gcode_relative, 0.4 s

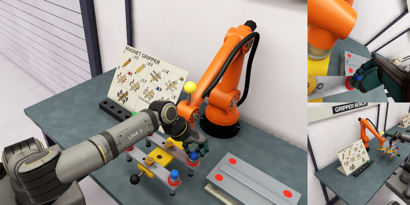R 509 -235 186, 1 -1 -100, 89 -46 1, 8, tips 15 28 103, 18 46 104, 4 52 104. Base. Camera 105 -602 782, 45 67 -60, 83 -55 1

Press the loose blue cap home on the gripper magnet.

G91 G1 X0.5 Y-0.4 Z3.3 A0.0 B0.0 C0.0 S19.7
M100 (thumb) -0.2 -7.5 0.4
M100 (index) 0.3 10.6 0.1
M100 (middle) 0.0 7.1 0.5
